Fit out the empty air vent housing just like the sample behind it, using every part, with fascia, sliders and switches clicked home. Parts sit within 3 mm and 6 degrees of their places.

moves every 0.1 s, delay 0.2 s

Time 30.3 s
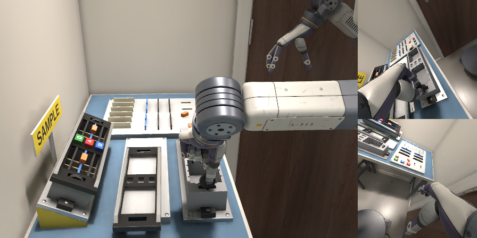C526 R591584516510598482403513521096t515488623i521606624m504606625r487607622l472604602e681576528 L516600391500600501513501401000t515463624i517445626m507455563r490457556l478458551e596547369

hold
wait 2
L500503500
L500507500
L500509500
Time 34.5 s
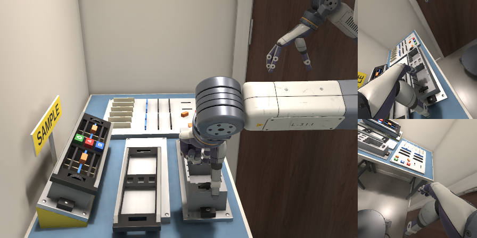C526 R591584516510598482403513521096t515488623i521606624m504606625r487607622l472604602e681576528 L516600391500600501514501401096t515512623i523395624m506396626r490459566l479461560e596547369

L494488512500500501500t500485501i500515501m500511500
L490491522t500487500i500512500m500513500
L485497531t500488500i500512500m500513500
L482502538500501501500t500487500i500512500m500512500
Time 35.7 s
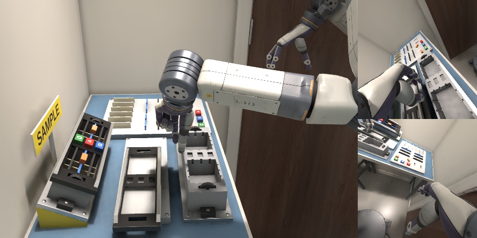C526 R591584516510598482403513521096t515488623i521606624m504606625r487607622l472604602e681576528 L502599422498600501512501401022t515474624i524438626m506436625r490459566l479461560e579553375

L482502538500501501500t500498499i500502499
L482503538t501493498i499503499m500504499r500500499l500500498
L482503538500501501500t500499500i500499500m500501500r500500501l500500501
L482502538r500500501l500500501
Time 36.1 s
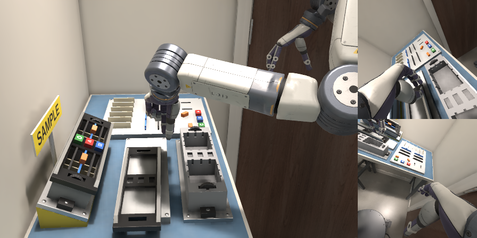C526 R591584516510598482403513521096t515488623i521606624m504606625r487607622l472604602e681576528 L495600437497600500511501401012t515467624i524441625m506440625r490459566l479461560e569556380

L482502537l500500501
L482502538500500501500m500499500
L482502538500501502500
L482502538
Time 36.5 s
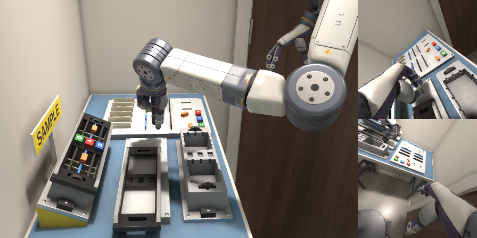C526 R591584516510598482403513521096t515488623i521606624m504606625r487607622l472604602e681576528 L487601452497600500510501400010t515466624i524440625m506441625r490459566l479461560e558558388

L482502537
L483502538500500501500
L483502538
L482502538500501501500
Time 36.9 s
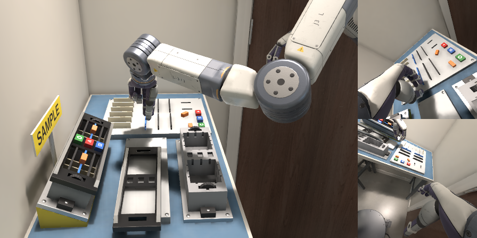C526 R591584516510598482403513521096t515488623i521606624m504606625r487607622l472604602e681576528 L480602467495600500509500400011t515466624i524440625m506440625r490459566l479461560e548558397

L482503537500501501500
L482503538
L482503538500500501500
L482502538500501502500
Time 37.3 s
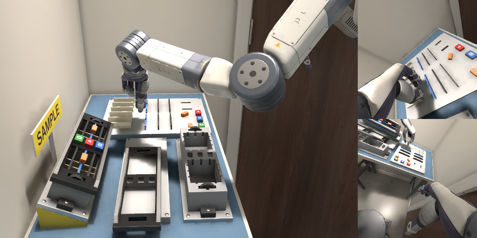C526 R591584516510598482403513521096t515488623i521606624m504606625r487607622l472604602e681576528 L473603482495600500508500400011t515466624i524440625m506440625r490459566l479461560e539558410

L482502538
L482502538
L483502538
L482502538500501501500
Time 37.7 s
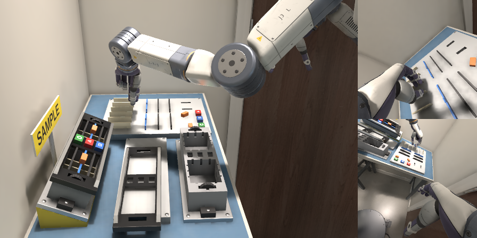C526 R591584516510598482403513521096t515488623i521606624m504606625r487607622l472604602e681576528 L466604497493600499507500400011t515466624i524440625m506440625r490459566l479461560e532557425

L483503538500501502500
L482504537
L484506533
L489511522
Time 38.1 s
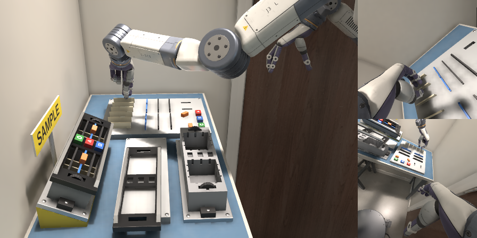C526 R591584516510598482403513521096t515488623i521606624m504606625r487607622l472604602e681576528 L459605512492600499506500400011t515466624i524440625m506440625r490459566l479461560e527552442

L495517511
L499519503
L499516500
L500510500
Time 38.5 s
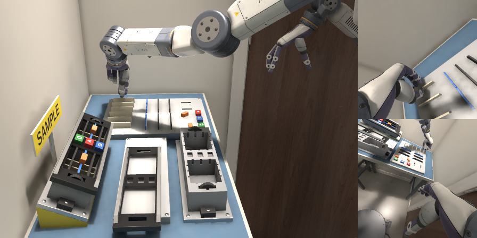C526 R591584516510598482403513521096t515488623i521606624m504606625r487607622l472604602e681576528 L454610522492600499506500400011t515466624i524440625m506440625r490459566l479461560e524545457

hold
hold
Lt500495500i500505500m500505500
hold
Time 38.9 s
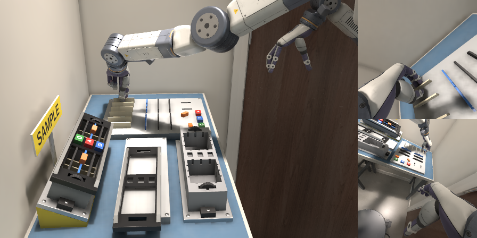C526 R591584516510598482403513521096t515488623i521606624m504606625r487607622l472604602e681576528 L454614522492600499506500400011t515466624i524440625m506440625r490459566l479461560e524543459

Lt500495500i500506500m500505500
Lt500495500i500506500m500505500
Lt500497500
Lt500495498i499502498m500501498r500500499l500500499
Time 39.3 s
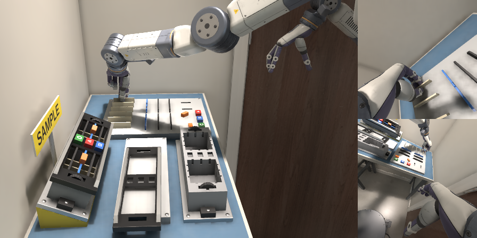C526 R591584516510598482403513521096t515488623i521606624m504606625r487607622l472604602e681576528 L454614522491600499506500400002t515462624i524445626m506445625r490459566l479461560e524543459

Lt501490496i498503497m500503497r500500497l500500497
Lt502486494i498505497m500504497l501500497
Lt501488496r500500497
Li499507498m499506498r500500497l501499497
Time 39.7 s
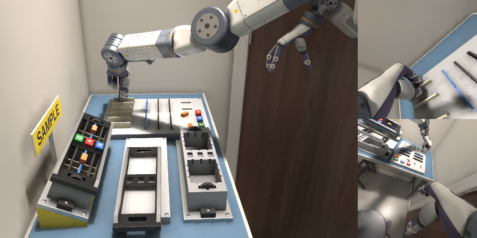C526 R591584516510598482403513521096t515488623i521606624m504606625r487607622l472604602e681576528 L454614522491600499506500400000t515461624i524446625m506446625r490459565l478461559e524543459

L500495500
L500487500r500500497l500500498
L500480499r500500497l500500498
L501475498
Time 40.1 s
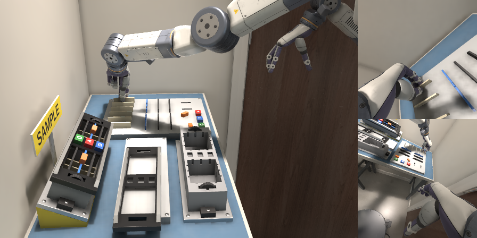C526 R591584516510598482403513521096t515488623i521606624m504606625r487607622l472604602e681576528 L454613522491600499506500400000t515460624i524447625m506446625r490460561l479460555e524544459

L503475495i498505498m500505497r500499497l500499498
L505477489
L508483484
L509489481r499499499l500499499
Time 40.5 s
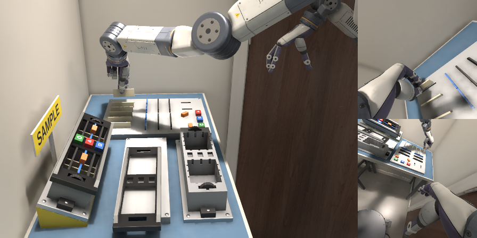C526 R591584516510598482403513521096t515488623i521606624m504606625r487607622l472604602e681576528 L454604522491600499506500400000t515460624i524447625m506447625r491459558l479460553e524546453

L508495485
L504498492
Lr500499499
hold
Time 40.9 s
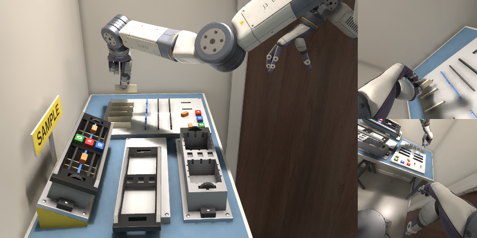C526 R591584516510598482403513521096t515488623i521606624m504606625r487607622l472604602e681576528 L458599515491600499506500400000t515460624i523447625m506447625r490458557l478459551e526550443

hold
L505501491
L510500481
L515499469501500500500
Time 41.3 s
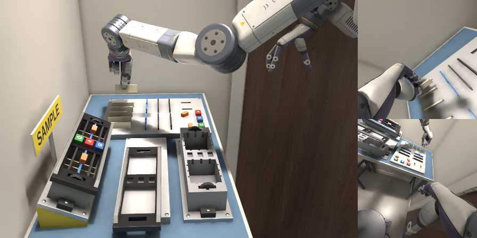C526 R591584516510598482403513521096t515488623i521606624m504606625r487607622l472604602e681576528 L458599515491600499506500400000t515460624i523447625m506447625r490457556l478458551e526551443

L518498462e516514459
L522499455
L524499452
L525499449501501500500
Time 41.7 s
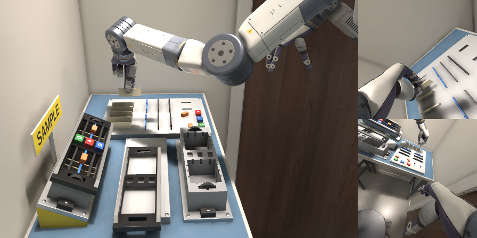C526 R591584516510598481403513521096t515488623i521606624m504606625r487607622l472604602e681576528 L463599504491600500506501400000t515460624i523447625m506447625r490457556l478458551e530555430

L526499449
L525499449
L525499449
L526499448e534501460
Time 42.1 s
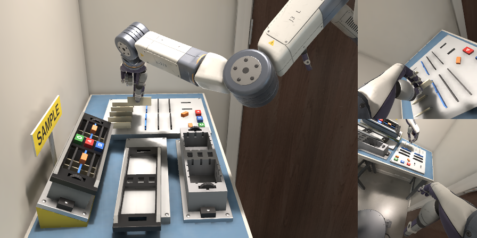C526 R591584516509598481403513521096t515488623i521606624m504606625r487607622l472604602e681576528 L473598484490600502505502400000t515460624i523447625m506447625r490457556l478458551e539558410

L526499449
L526499450501500499500
L525500449
L525500449
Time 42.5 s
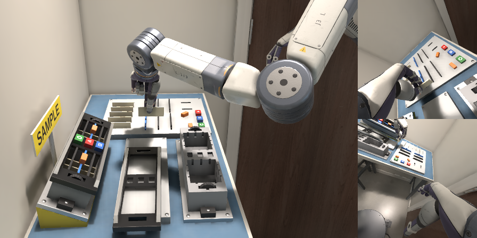C526 R591584516510598481403513521096t515488623i521606624m504606625r487607622l472604602e681576528 L483598464490600502505502400000t515460624i523447625m506447625r490457556l478458551e552558393

L525499449500500500500
L525499450
L525499450
L525499449501500500500
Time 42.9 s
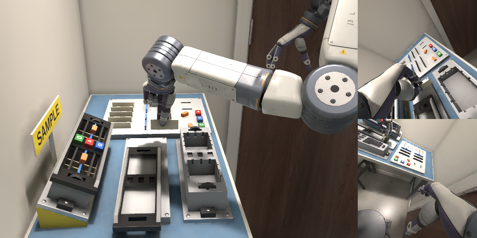C526 R591584516509598481403513521096t515488623i521606624m504606625r487607622l472604602e681576528 L493597444491600503505504400000t515460624i523447625m506447625r490457556l478458551e567556381

L526499449
L525499450
L525499450
L523500453
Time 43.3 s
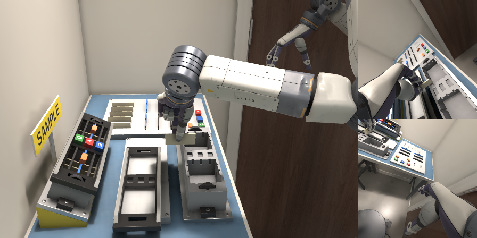C526 R591584516509598481403513521096t515488623i521606624m504606625r487607622l472604602e681576528 L503597423490599504505505400000t515460624i523447625m506447625r490457556l478458551e583553374

L521501458
L515507470501500499500
L509513482
L504511492
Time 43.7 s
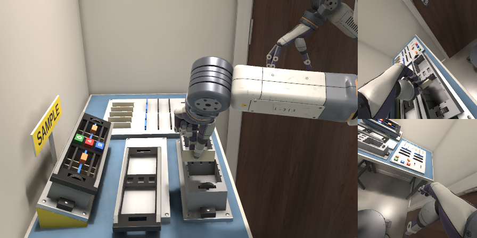C526 R591584516509598481403513521096t515488623i521606624m504606625r487607622l472604602e681576528 L512596405490599504505505400000t515460624i523447625m506447625r490457556l478458551e595548370

L501505498
L500501500499500500500
hold
hold
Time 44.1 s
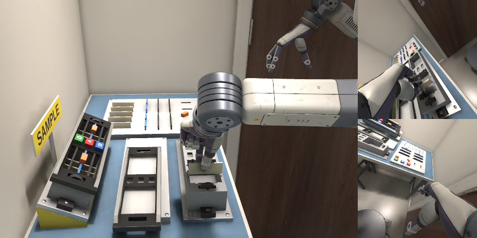C526 R591584516510598482403513521096t515488623i521606624m504606625r487607622l472604602e681576528 L515600400491599505505506400000t515460624i523447625m506447625r490457556l478458551e597548370

hold
hold
L500500500499501502500
L500499500498502505500
L501500500498502505500
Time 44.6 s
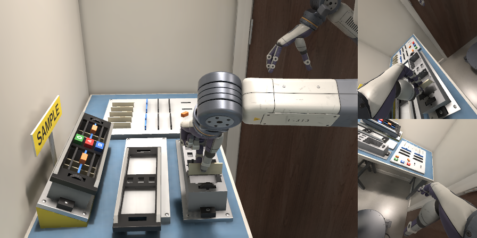C526 R591584516510598482403513521096t515488623i521606624m504606625r487607622l472604602e681576528 L515600400491599505505505400000t515460624i523447625m506447625r490457556l478458551e597548370

L501501500499501503500
L501503500
L500503500
L501503500
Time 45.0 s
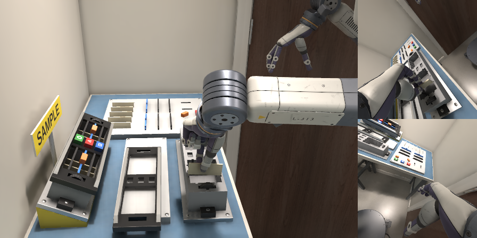C526 R591584516509598482403513521096t515488623i521606624m504606625r487607622l472604602e681576528 L515600400485599503503503400000t515460624i523447625m506447625r490457556l478458551e599548370

L502503500
L501502500500500499500
L499502500500500497500
L498503500500500495500
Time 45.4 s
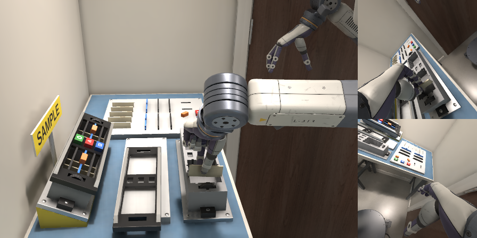C526 R591584516510598482403513521096t515488623i521606624m504606625r487607622l472604602e681576528 L515601400485599503503503400000t515460624i523446625m506447625r490457556l478458551e599549370

L497503500500500495500
L498502500500500496500
hold
hold
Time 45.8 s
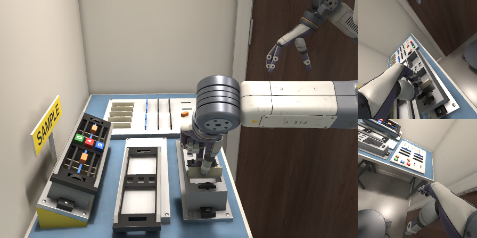C526 R591584516510598482403513521096t515488623i521606624m504606625r487607622l472604602e681576528 L515602400491600503503503400000t515460624i523446625m506447625r490457556l478458551e597548370

hold
hold
L500505500
L500511500
L500514500
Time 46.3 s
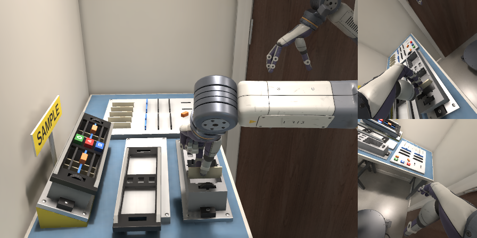C526 R591584516510598482403513521096t515488623i521606624m504606625r487607622l472604602e681576528 L515602400492600503503503400000t515460624i523446625m506447625r490457556l478458551e595548370

L500514500t501491497i500504498m500503498
L501509500t500497499i500501499m500501499
Lt500501500i500499500m500499500
Lt500503500i500497500m500497500
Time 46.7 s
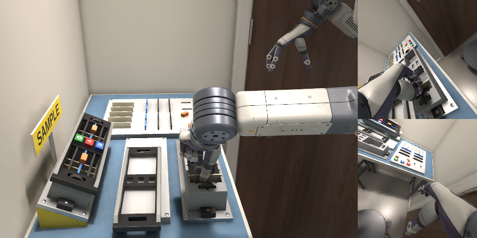C526 R591584516510598482403513521096t515488623i521606624m504606625r487607622l472604602e681576528 L515608400492600503503503400000t515460624i524446625m506446625r490457556l478458551e595550371

Lt500505500i500496500m500496500
Li499496500
Lr500502502l500501502
Li500499500m500499500r500502503l500501503
